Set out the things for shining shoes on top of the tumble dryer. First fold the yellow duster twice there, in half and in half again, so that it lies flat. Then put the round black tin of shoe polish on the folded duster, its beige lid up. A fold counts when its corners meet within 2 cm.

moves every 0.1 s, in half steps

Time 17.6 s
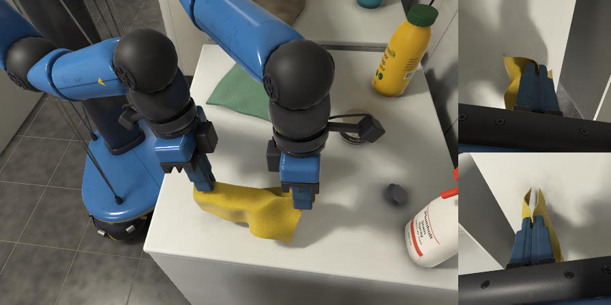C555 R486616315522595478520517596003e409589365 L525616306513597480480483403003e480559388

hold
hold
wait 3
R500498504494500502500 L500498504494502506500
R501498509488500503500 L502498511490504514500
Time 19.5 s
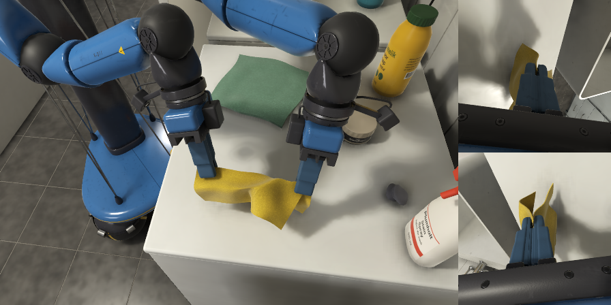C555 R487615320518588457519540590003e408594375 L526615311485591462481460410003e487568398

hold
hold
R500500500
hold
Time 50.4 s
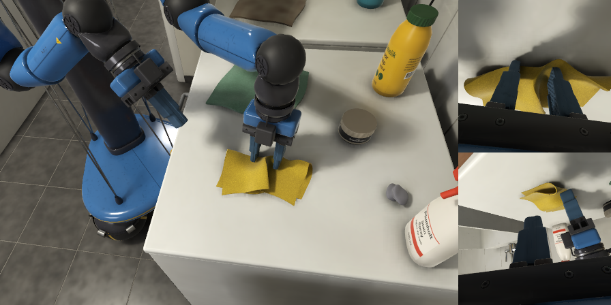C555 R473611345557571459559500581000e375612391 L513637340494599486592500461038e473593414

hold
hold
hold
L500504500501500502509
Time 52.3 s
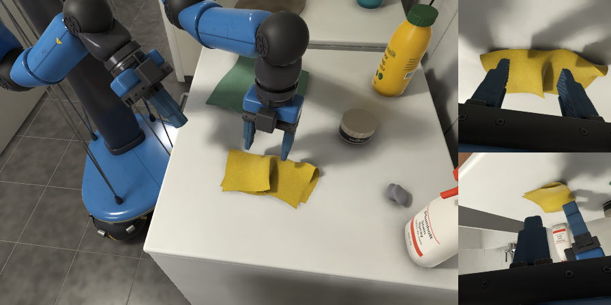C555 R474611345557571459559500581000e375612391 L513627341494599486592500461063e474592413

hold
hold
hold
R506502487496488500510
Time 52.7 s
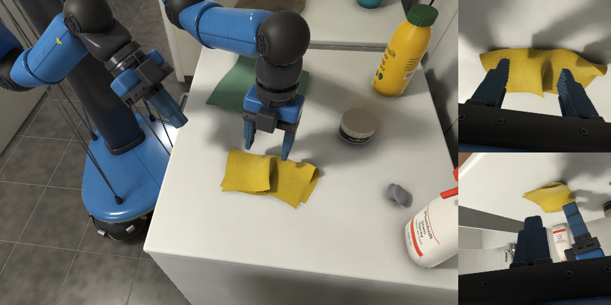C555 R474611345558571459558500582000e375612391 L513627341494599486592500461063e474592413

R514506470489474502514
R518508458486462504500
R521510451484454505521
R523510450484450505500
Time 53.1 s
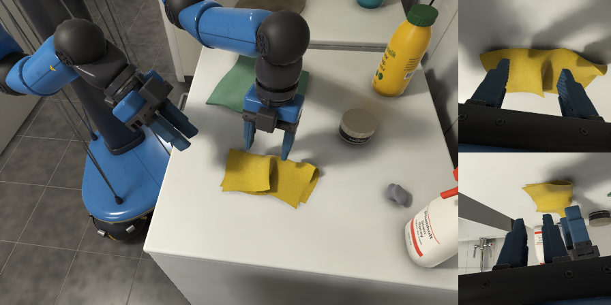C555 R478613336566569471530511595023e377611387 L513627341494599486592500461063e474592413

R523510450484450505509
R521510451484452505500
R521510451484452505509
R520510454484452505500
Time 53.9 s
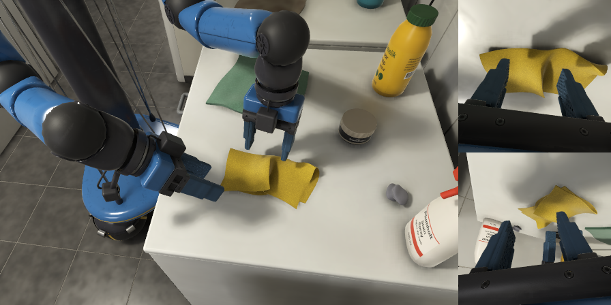C555 R489618317570571507457533584056e390601366 L513627341494599486592500461063e474592413

R525514484483452506507 L500498500
R526514488484452505500
R525512491483452504507
R525514494483452504500
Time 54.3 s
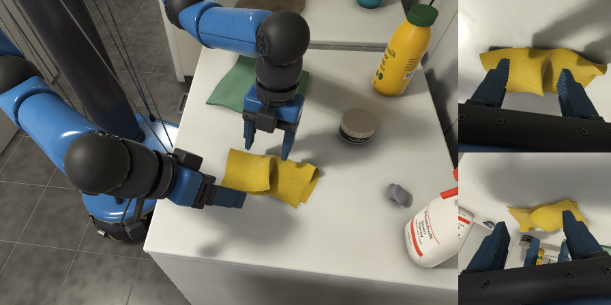C555 R494621315563575521432540562070e399592356 L513627340494599486592500461063e474592412

R525514494484452505505
R522512493484458505500
R516508495488468503500
R508504497494484502500
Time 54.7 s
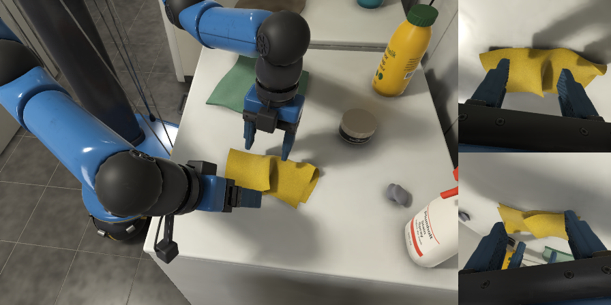C555 R499624314552579532415543532075e408579349 L514627340494599486592500461063e474592412

R502500499498496501500
hold
hold
R500502512499500503489 L512502485498498497490
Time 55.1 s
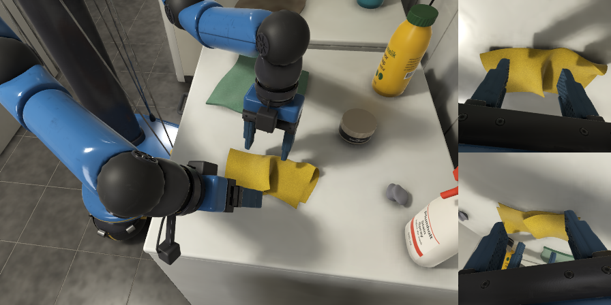C555 R499624314551580532415542531075e409578349 L514627340494599486592500461063e474592412

R501504521498502504471 L526502469496498490474
R502506529496502505500 L537504457495498484500
R501508535495502508460 L543504449493496481463
R500508538495502508460 L547504447492496479500
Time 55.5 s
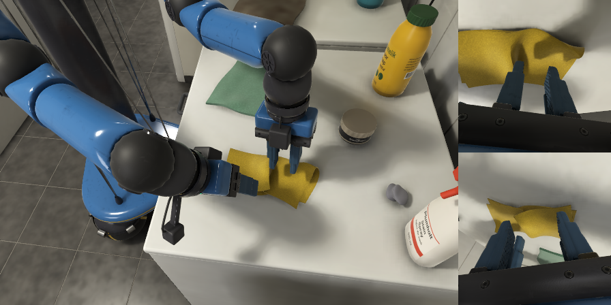C555 R499626321548583528413539531050e409582353 L522628330506598482592487463022e476587408

R500510538497504507460 L548504445493496478478
R500510538497504507468 L548506445494496480500
R501512535495502508479 L543508449493496481500
R501520528497500507500 L528518466494498487500
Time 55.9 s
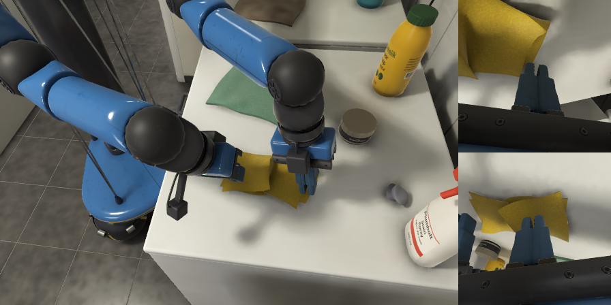C555 R499629328544586525412535532004e409586359 L532630319520595478590473467005e479579401

R500528519 L512526485
R499532510499500503500 L503528498498500497500
R498528504 L502524499
R498516504 L505516497
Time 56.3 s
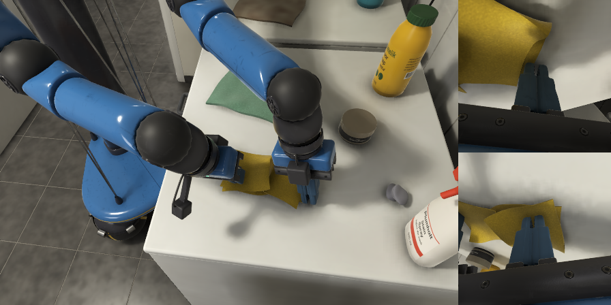C555 R499635330542587525412534532004e408587361 L533636318522595477590471467005e479578400

R495506508 L510504494
R495504510 L513504494
R496504509 L513504494
R495506508 L513504494
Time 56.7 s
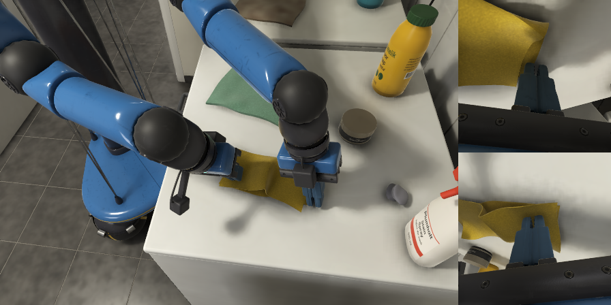C555 R498635332543587524412534532003e407589362 L535636317522595477590471467004e481574398

R494506509 L513504494
R495504510 L513504494
R495504510 L513504494
L510504496
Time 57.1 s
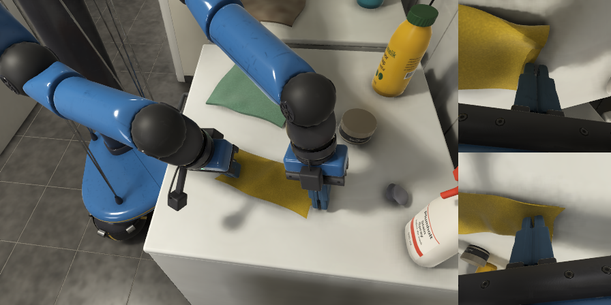C555 R497635334543587524412534532003e406591363 L538636315522595477590471467005e483569396

hold
hold
hold
L500490500
L494476499501500502500
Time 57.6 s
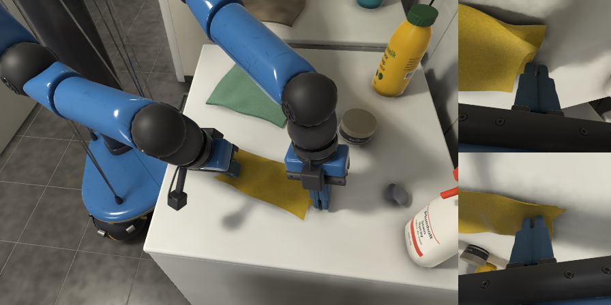C555 R497635334543587524412534532003e406591364 L538635315522595477590471467005e483569396

L476478496499500506500
R498502501 L457488496498502508500
L455504496498502508500
R500502500 L466512495499500506500
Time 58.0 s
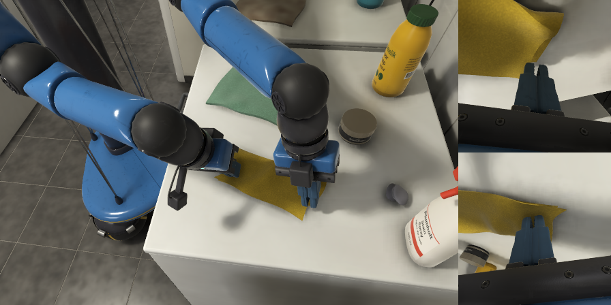C555 R497635334542587524412534532003e406591364 L531632314517596476591475466005e480574397

L482518497
L494520502
L502514506
L506504510
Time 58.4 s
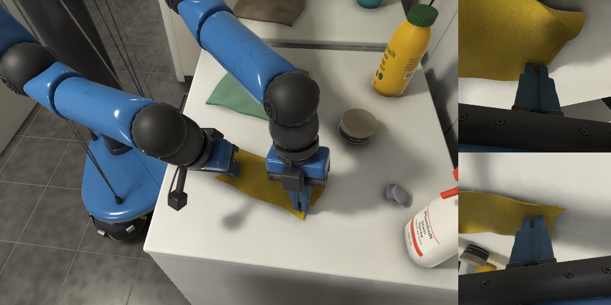C555 R497635334542587524412534532003e406591364 L528636314516596476591476467004e479575398

R503502501 L510504515
L510504515
L510504515
R502502499 L510504515
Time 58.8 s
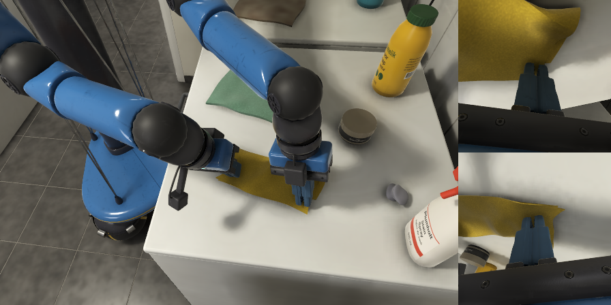C555 R498635334542587524412534532003e406591363 L530636317516596476591476467004e479577400

L510504515
R502500499500500500512 L510502515500500500510
R500492493 L505494511
R497484488500500500527 L502484503500500500525
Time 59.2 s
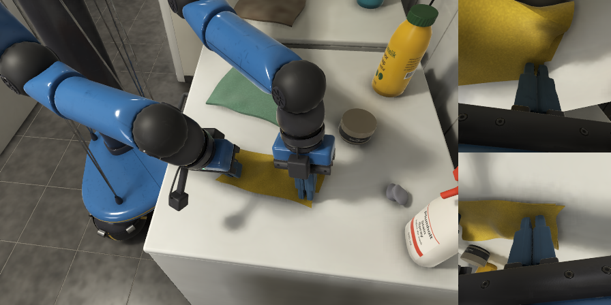C555 R498634333542587524412534532013e407590363 L532635320516596475591476467005e479580402

R495478484 L502476499
R494474483500500500517 L500470500500500500539
R491472482 L498468501
R491474482500500500512 L500470500500500500522
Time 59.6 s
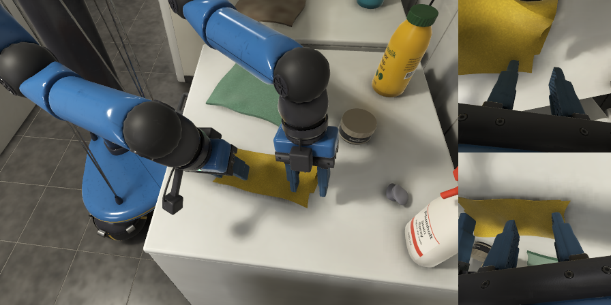C555 R496629330542587524412534532045e407589361 L532629320516596475591476467044e479579402

R493478485 L500474500
R497480488 L500480500
R497488492 L500488500
hold
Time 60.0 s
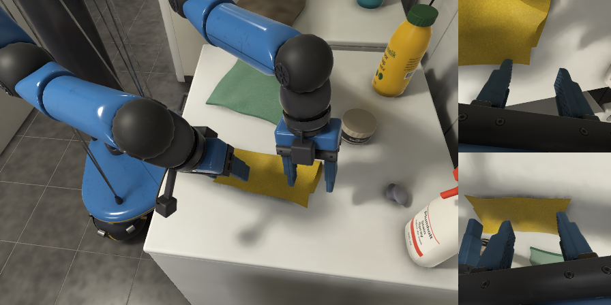C555 R495625327542587524412534532056e407588359 L532625320516596475591476467056e480579401

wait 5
R500500500
hold
hold
L500502512505500504486
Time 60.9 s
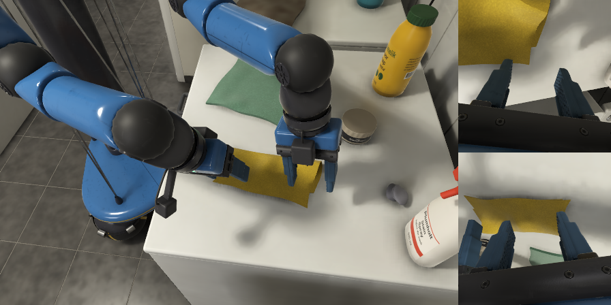C555 R495625327542587524412534532056e407588359 L532625320516596475591476467056e480579401

L500504522508500509473
L501502523508500512500
L501502521508498512500
L501502513
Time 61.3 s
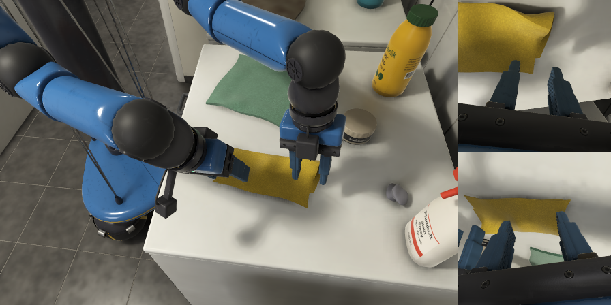C555 R495625327542587524412534532056e407588359 L532626325509598481593485466031e482577401

L500500504504500502500
hold
L497498499500500500500
L498500501
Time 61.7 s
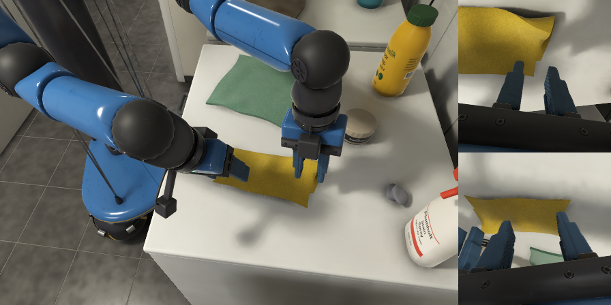C555 R495625327542587524412534532056e407588359 L532626325508598483593487466029e483576401

hold
hold
hold
R500504504500500500491 L499504498500500500494
R498508508500500500475 L499508498500500500485
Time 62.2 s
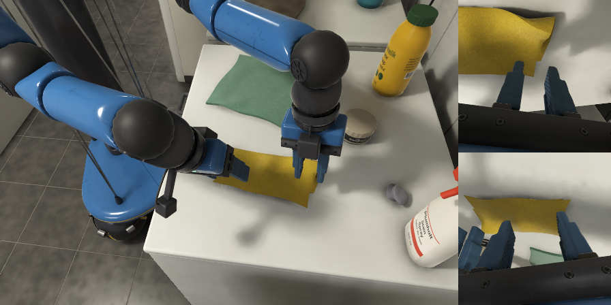C555 R496625327542587524412534532056e407588359 L532626325508598482593487466029e483576401

R498510511 L499514498502500499500
R499510513500500500460 L499516498502500499479
R497512514 L498518497
R497516514500500500481 L498522497502500499492
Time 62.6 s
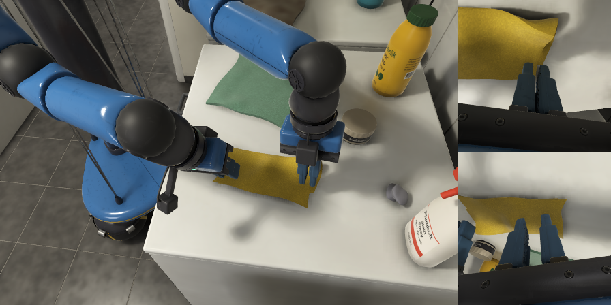C555 R495628329542587524412534532019e406590361 L532630325508598483593487466008e482576401

R499522513 L499524498
R499524510 L500522500
R498526508 L500520500
R498524504 L501516502
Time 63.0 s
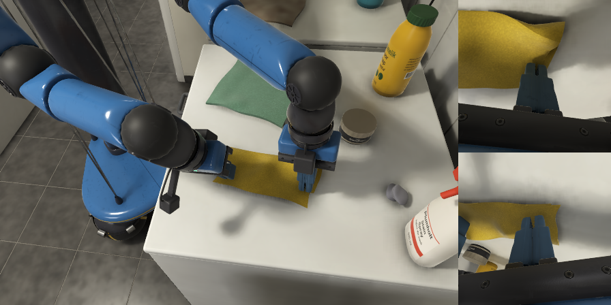C555 R495633332542587525412534532004e405592363 L532635324508598484593487466002e482575400

R500514500 L502508506
R502504499 L503502512
L505502516
R503504501 L507504515
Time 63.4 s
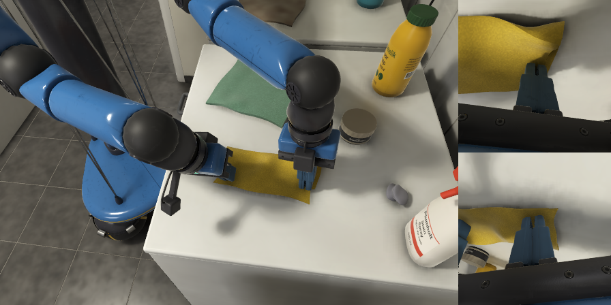C555 R495635332543587524412534532004e405591363 L532636326509598484593486466002e482577402

R504504500 L506502513
L507502515
L507502515
R502504499 L507502515
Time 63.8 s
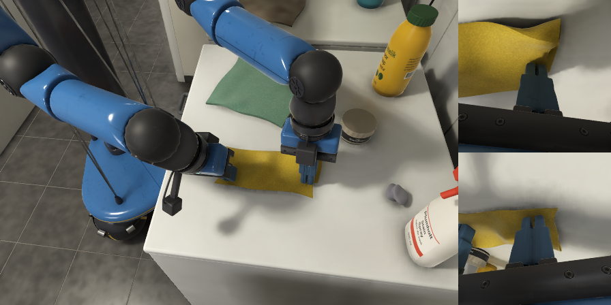C555 R495635332542587524412534532004e405591363 L533636329509598484593486466002e482579404

R503504501 L507502515
R503504501 L506502513
L503502508
hold
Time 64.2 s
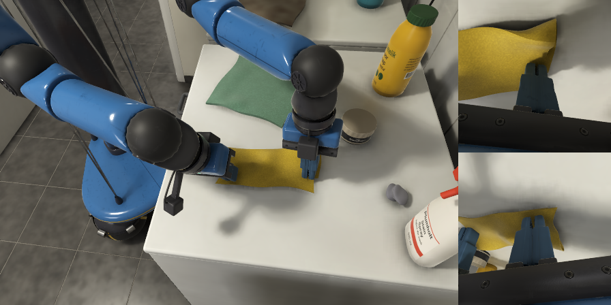C555 R496635332543587524412534532004e405591363 L534636332508598484593486466002e482581406

hold
hold
L502482499
L503462501500502500508
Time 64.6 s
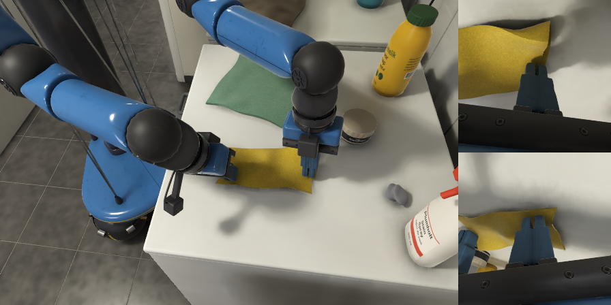C555 R496635332542587524412534532004e405591363 L534633332508598484593486466002e482581406

L502460503502516499500
L503472508504530500514
L504482510506534498500
L504488510506536498506
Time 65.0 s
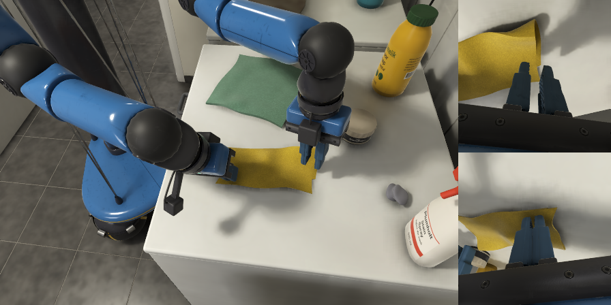C555 R496635332542587524412534532004e405591363 L535628334506599486583487446022e484580406

L504494510507538500500
L504496510506538501509
L502496511506544498500
L504498514508552497510
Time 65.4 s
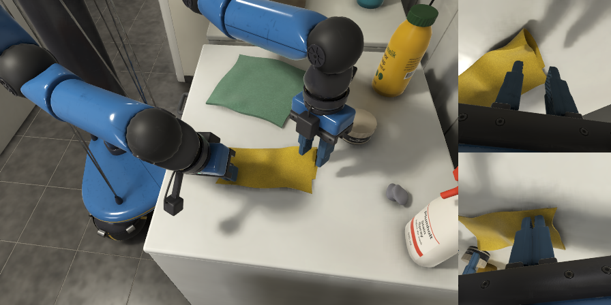C555 R496635332542587524412534532004e405591363 L536627336503599489561490422038e485579405

L505498516509558499500
L506498517509560499511
L508496516511562498500
L506496517511560498508
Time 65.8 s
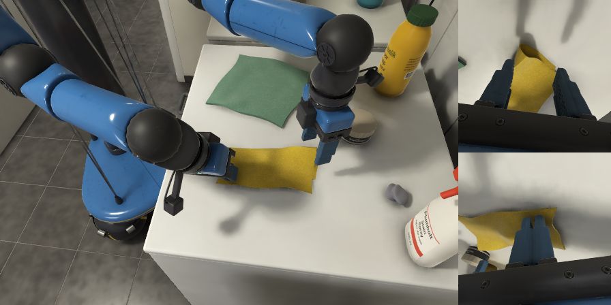C555 R496635332542587524412534532004e405591363 L537626340500600496520496402059e487576404

L505496516509554499500
L506498513506546498500
L504498507504526500500
L501500502502508499500
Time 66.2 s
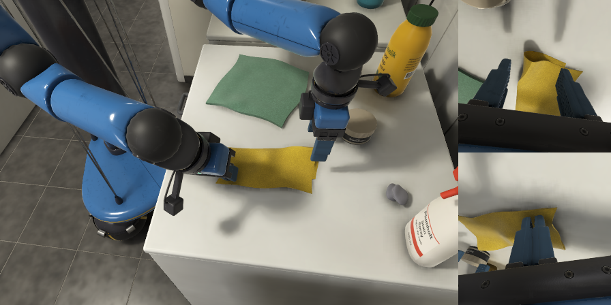C555 R496635332542587524412534532004e405591363 L538626342500600500492500400060e488575404

hold
L500500500500500500500
R500502500 L500502500500500500488
R500488500 L496514500500502500500
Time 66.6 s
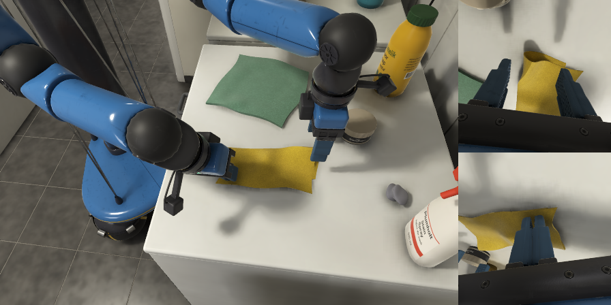C555 R496634332542587525412534532004e405591363 L538626342501600500492500400060e488575404

R500474500 L494528502500502500486
R500466500 L494530502500502500500
R500466500 L495526503
R500480500 L497524502
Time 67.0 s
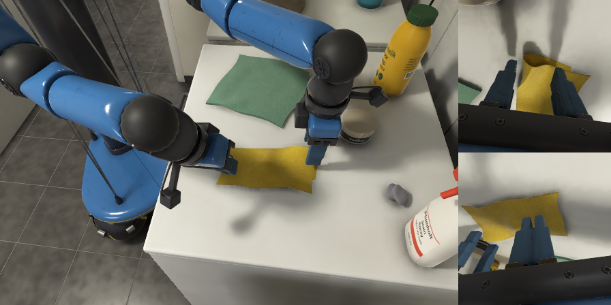C555 R496628332542587524412534532004e406590362 L536633343500600500490500400046e487577405

L500522500
L502520499
L500518500
L500512500
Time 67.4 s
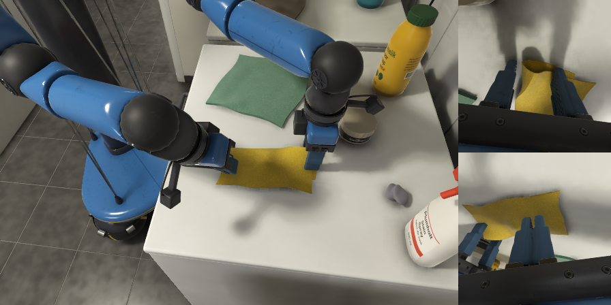C555 R496628332542587525412534532004e406590362 L537637342500600500490500400046e487577405

R498498501
hold
hold
L499502506501500502491
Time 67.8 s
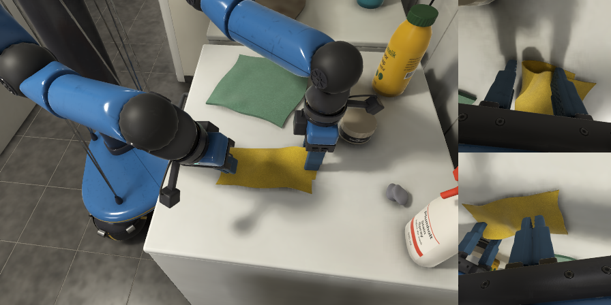C555 R496628332542587524412534532004e406590362 L537637342500600500490500400046e487577405

L499502510501500502483
L500502512
L500502512500500500474
L500502512
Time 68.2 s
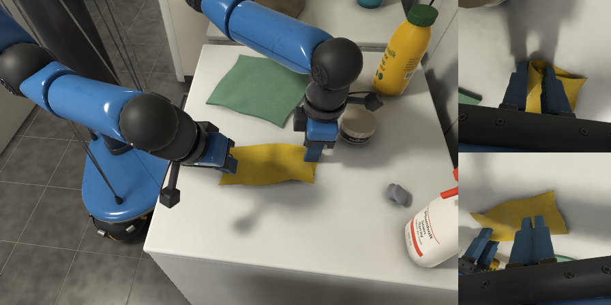C555 R496628332542587525412534532004e406590362 L537637345500600500491500400021e486579406

L500502512502500499490
L502502511
L501502509500502500494
L499502510
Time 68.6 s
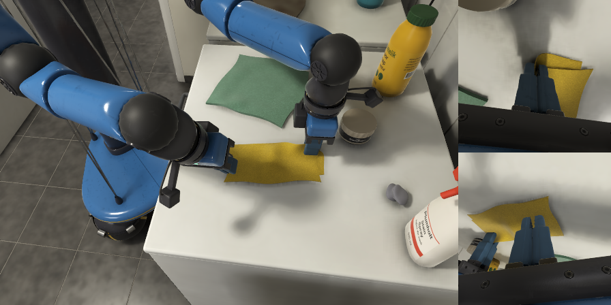C555 R496628332542587525412534532004e406590362 L537637347501600500490500401004e486581408

L500504512
hold
hold
hold
